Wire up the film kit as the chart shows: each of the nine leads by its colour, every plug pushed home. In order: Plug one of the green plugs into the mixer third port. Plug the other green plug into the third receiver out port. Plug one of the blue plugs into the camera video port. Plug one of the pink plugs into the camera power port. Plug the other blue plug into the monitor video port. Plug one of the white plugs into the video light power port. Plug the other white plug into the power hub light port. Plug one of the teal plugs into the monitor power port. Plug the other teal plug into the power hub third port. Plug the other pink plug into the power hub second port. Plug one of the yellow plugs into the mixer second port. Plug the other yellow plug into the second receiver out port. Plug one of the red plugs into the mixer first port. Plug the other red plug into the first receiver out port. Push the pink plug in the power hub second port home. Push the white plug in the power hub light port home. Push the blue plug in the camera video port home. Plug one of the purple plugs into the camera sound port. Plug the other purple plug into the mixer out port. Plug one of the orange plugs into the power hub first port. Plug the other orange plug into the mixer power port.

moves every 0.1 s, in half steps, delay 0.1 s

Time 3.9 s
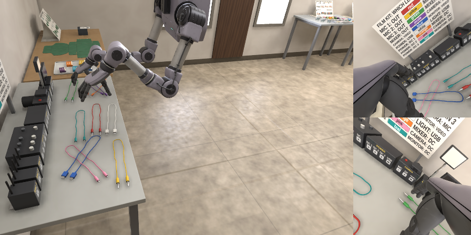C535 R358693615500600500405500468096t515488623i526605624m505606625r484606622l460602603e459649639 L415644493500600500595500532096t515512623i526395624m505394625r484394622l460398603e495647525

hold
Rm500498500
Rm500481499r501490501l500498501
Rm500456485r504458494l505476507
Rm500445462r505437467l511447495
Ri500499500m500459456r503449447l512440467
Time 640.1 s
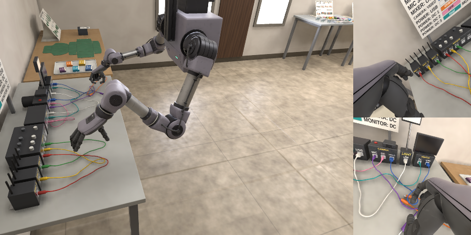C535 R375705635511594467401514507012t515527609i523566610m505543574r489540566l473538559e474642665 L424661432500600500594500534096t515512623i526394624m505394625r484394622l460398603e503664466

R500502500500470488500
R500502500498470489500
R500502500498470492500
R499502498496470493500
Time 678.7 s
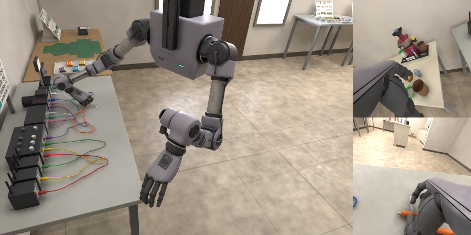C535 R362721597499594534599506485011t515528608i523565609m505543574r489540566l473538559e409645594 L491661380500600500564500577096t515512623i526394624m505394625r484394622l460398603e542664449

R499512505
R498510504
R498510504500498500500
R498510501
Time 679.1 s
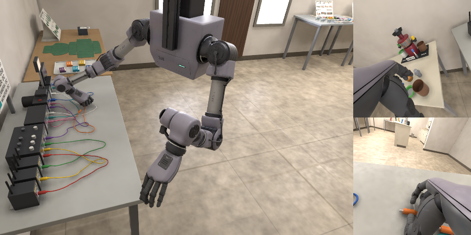C535 R362724598499594534599506486011t515528608i523565609m505543574r489540566l473538559e409646591 L491661380500600500564500577096t515512623i526394624m505394625r484394622l460398603e542664449

R500508500
R500504500501500502500
R500502500
R500502500
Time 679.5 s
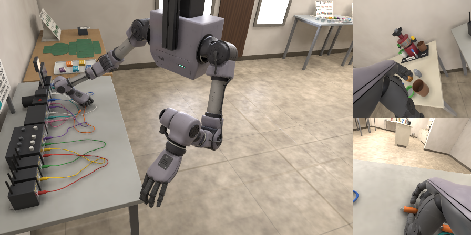C535 R362725598498594534599507487011t515528608i523565609m505543574r489540566l473538559e409647590 L491661380500600500564500577096t515512623i526394624m505394625r484394622l460398603e542664449

R500504500
hold
R501504502
R500504500
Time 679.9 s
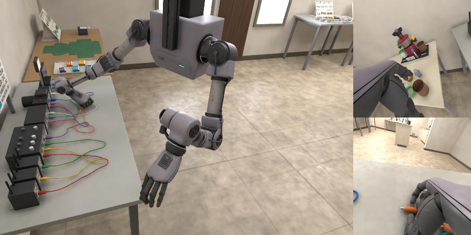C535 R362726598498594535599507487011t515528608i523565609m505543574r489540566l473538559e409647590 L491661380500600500564500577096t515512623i526394624m505394625r484394622l460398603e542664449

R499504498
hold
R502502499
R502504499
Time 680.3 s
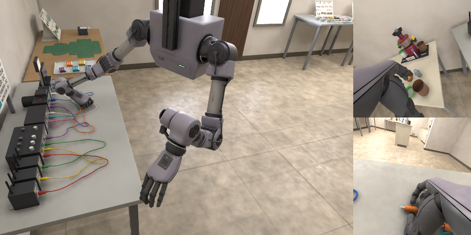C535 R362726598498594535599507487011t515528608i523565609m505543574r489540566l473538559e409647589 L491661380500600500564500577096t515512623i526394624m505394625r484394622l460398603e542664449

R500504500
R500504500
hold
R500504500
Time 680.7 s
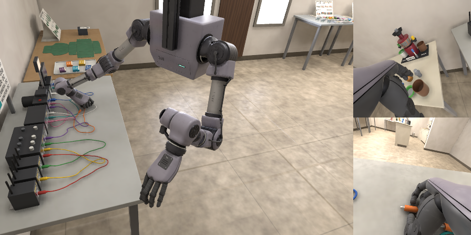C535 R362727598498594534599506487011t515528608i523565609m505543574r489540566l473538559e409648588 L491661380500600500564500577096t515512623i526394624m505394625r484394622l460398603e542664449

R501504502
R500500500
Rt500499501
hold
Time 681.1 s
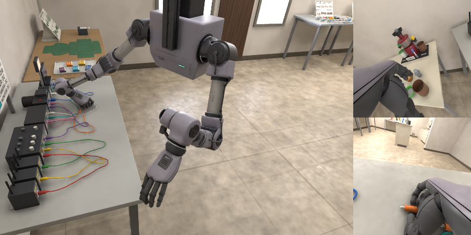C535 R362727598498594534599507487011t516528608i523565609m505543574r489540566l473538559e409648588 L491661380500600500564500577096t515512623i526394624m505394625r484394622l460398603e542664449

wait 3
R501500502t500501500i500498500
Rt500505500i500495500
R501502502
Ri500495500
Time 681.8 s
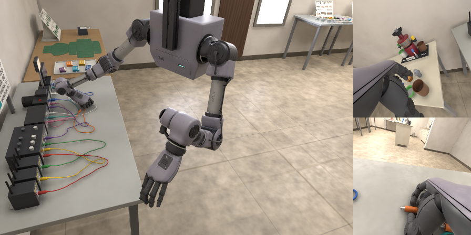C535 R362727598498594535599507487006t516532608i522562610m505543574r489540566l473538559e409647589 L491661380500600500564500577096t515512623i526394624m505394625r484394622l460398603e542664449

Ri500495500
Rt500501500i500495500
Rt500502500i500495500
Rt500498500i500495500
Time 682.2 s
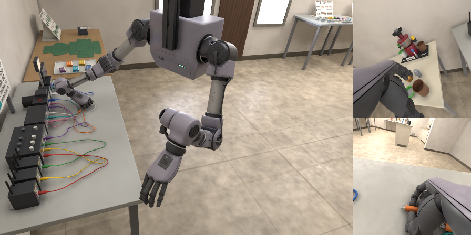C535 R362727598498594535599506487002t516533608i522558610m505543574r489540566l473538559e409647589 L491661380500600500564500577096t515512623i526394624m505394625r484394622l460398603e542664449

Rt500501499i500497498
Rt500505498i499495497m500500497r500500497l500500498
hold
Rm500500497r500500497l500500497
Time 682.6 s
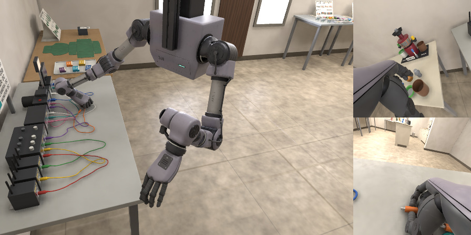C535 R362727598498594535599506487001t515534608i522556609m505544572r489541564l473538558e409647589 L491661380500600500564500577096t515512623i526394624m505394625r484394622l460398603e542664449

Rm500500497r500500497
Rm500500497l500500498
Rm500500497r500500497l500500498
hold
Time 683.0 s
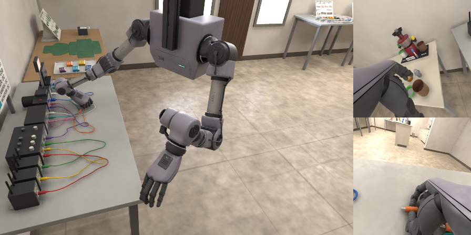C535 R362727598498594535599506487001t515534608i522556609m505544568r489541560l473538555e409647589 L491661380500600500564500577096t515512623i526394624m505394625r484394622l460398603e542664449

Rm500500497r500501497l500501498
hold
hold
R500494500t501509497i499492496m500501500r500501500l500501499
R502488499t502515493i499486491
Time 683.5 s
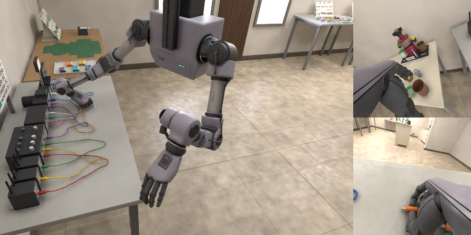C535 R362727598498594534599506487001t515534608i522556609m505544565r488542558l473539553e409647589 L491661380500600500564500577096t515512623i526394624m505394625r484394622l460398603e542664449

R500484500t503517492i499485490m500501499r500501499l500501499
R500482500t503511495i499489494m500501498l500501499
R498480501t503508497i499492496m500500497r500501498l500501498
R501482502m500500498
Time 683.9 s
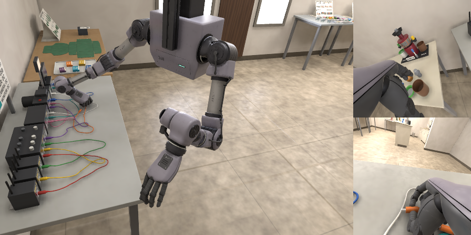C535 R362723598498594535599507487000t513535608i522555609m505545564r488543557l472540552e410645593 L491661380500600500564500577096t515512623i526394624m505394625r484394622l460398603e542664449

R501490502
hold
hold
hold
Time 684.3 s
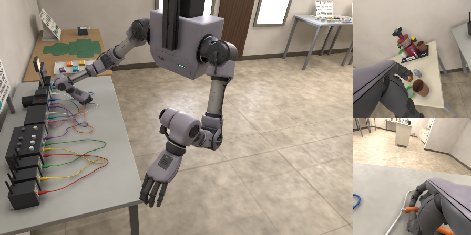C535 R362721598498594535599507487000t514535608i522555610m505545563r488543556l472540550e410644595 L491661380500600500564500577096t515512623i526394624m505394625r484394622l460398603e542664449

hold
hold
hold
R500488496
R498474489
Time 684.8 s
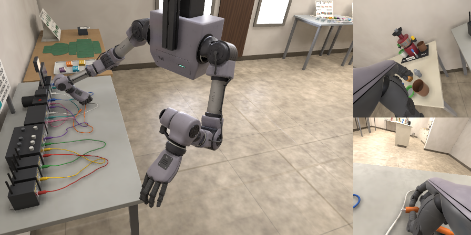C535 R362721598498594534599507487000t514535608i522555610m505545563r488543556l472540550e409644596 L491661380500600500564500577096t515512623i526394624m505394625r484394622l460398603e542664449

R498456485
R503446482504500502500
R503454477513504511500t503510495i499490494
R500468472521508520500t503512494i499488492
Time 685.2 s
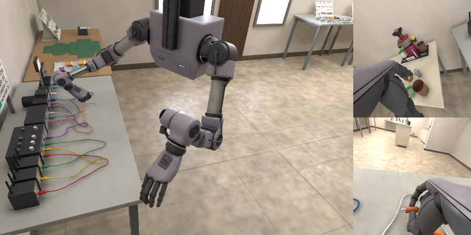C535 R362712594496593537599509487000t514535608i522555610m505545563r488543556l472540550e409638603 L491661380500600500564500577096t515512623i526394624m505394625r484394622l460398603e542664449

R499478470521510527500t503511495i499489493
R497480476517510529500t503508496i499492495
R496484481515510530500t503508497
R494488482511512531500
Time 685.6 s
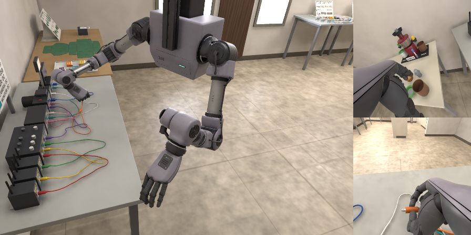C535 R361706589481584551593532483000t513535608i522555609m505545563r488543556l472540550e411637607 L491661380500600500564500577096t515512623i526394624m505394625r484394622l460398603e542664449

R496490481507514531500
R495490484505514532500
R495492484503514533500
R494492482500516532500
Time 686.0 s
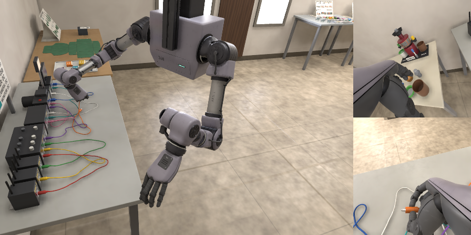C535 R360704586467574559581554476000t513535608i522555609m505545563r488543556l472540550e412634611 L491661380500600500564500577096t515512623i526394624m505394625r484394622l460398603e542664449

R494494482498518532500
R494494482497518530500
R494494482498520529500
R494494482498522529500
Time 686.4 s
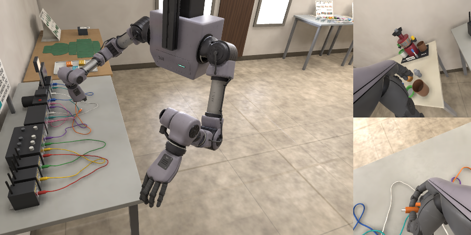C535 R358702582459566563562571466000t513535608i522555609m505545563r488543556l472540550e413632614 L491661380500600500564500577096t515512623i526394624m505394625r484394622l460398603e542664449

R495496484497522527500
R495496484499524526500
R494494482500528523500
R494492482500528523500
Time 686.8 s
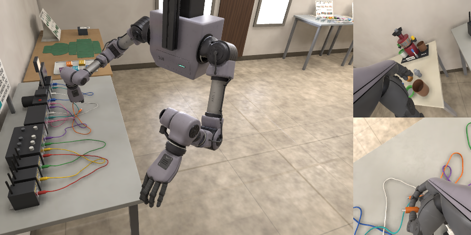C535 R357700579459558570539581456000t513535608i522555609m505545563r488543556l472540550e416637612 L491661380500600500564500577096t515512623i526394624m505394625r484394622l460398603e542664449

R494490485498528524500
R495492484497528523500
R495490484494528522500
R496488486493528520500
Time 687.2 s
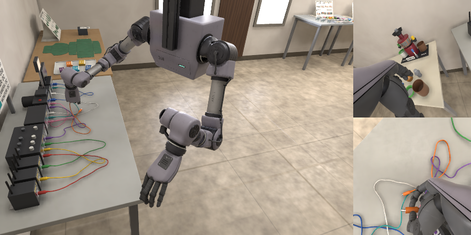C535 R356698575466553577514584448000t513535608i522555609m505545563r488543556l472540550e418641609 L491661380500600500564500577096t515512623i526394624m505394625r484394622l460398603e542664449

R496488489493528520500
R495490484492528521500
R496492481490528522500
R497492483489526520500
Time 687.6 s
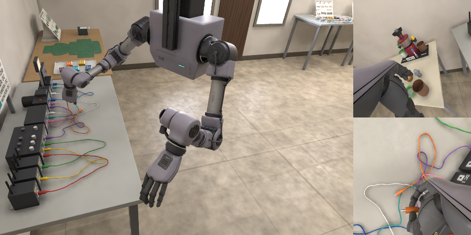C535 R355696572474554580489581442000t513535608i522555609m505545563r488543556l472540550e419643608 L491661380500600500564500577096t515512623i526394624m505394625r484394622l460398603e542664449

R496492486488526519500
R496492486488528519500
R496494486488528519500
R495494484488528519500
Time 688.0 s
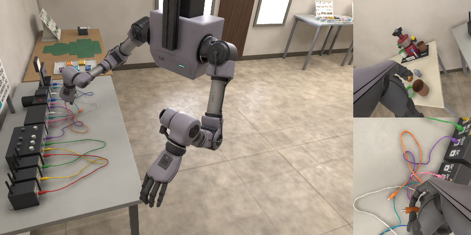C535 R355694569483558580466572440000t513535608i522555609m505545563r488543556l472540550e420644607 L491661380500600500564500577096t515512623i526394624m505394625r484394622l460398603e542664449

R495494484487528517500
R496494486485528518500
R495496487485528518500
R494498490485528518500
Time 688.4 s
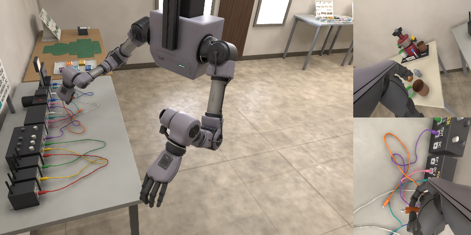C535 R354693566492564576444560443000t513535608i522555609m505545563r488543556l472540550e420645607 L491661380500600500564500577096t515512623i526394624m505394625r484394622l460398603e542664449

R496498489485528518500
R496498489485528518500
R497500488487528517500
R496500486486528515500
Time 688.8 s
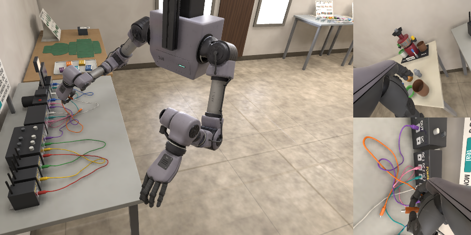C535 R354693563498572569426545451000t513535608i522555609m505545563r488543556l472540550e422647605 L491661380500600500564500577096t515512623i526394624m505394625r484394622l460398603e542664449

R496498486484528516500
R496498489484528516500
R498502489484528516500
R497504488484530516500
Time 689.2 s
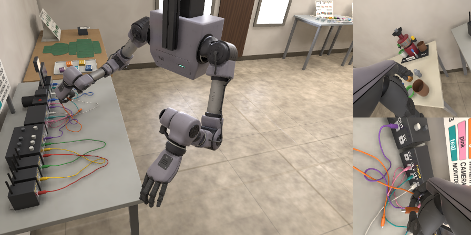C535 R353694560503580560412530464000t513535608i522555609m505545563r488543556l472540550e423649604 L491661380500600500564500577096t515512623i526394624m505394625r484394622l460398603e542664449

R497502488486528515500
R496502486486528515500
R496502486483530515500
R497504483483528515500
